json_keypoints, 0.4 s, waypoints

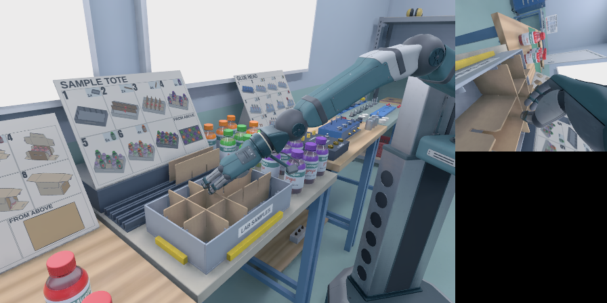R 86 -808 76, -41 -48 -77, 62 -77 15, 12, tips 15 33 124, 22 60 125, 4 61 125. Base. Camera 680 -906 412, -91 20 -37, 20 98 3
{"arm": {"points": [135.8, -750.4, 168.8, 76.3, -795.4, 73.5, 96.2, -820.3, 78.3], "thumb": [15.1, 33.1, 124.0], "index": [21.6, 59.9, 124.9], "middle": [4.1, 60.8, 125.5]}, "base": [0.0, 0.0, 0.000]}

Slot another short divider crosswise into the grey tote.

{"arm": {"points": [136.0, -750.5, 250.2, 76.5, -795.5, 154.8, 96.4, -820.2, 159.5], "thumb": [15.2, 33.2, 124.0], "middle": [3.8, 60.7, 125.5]}}
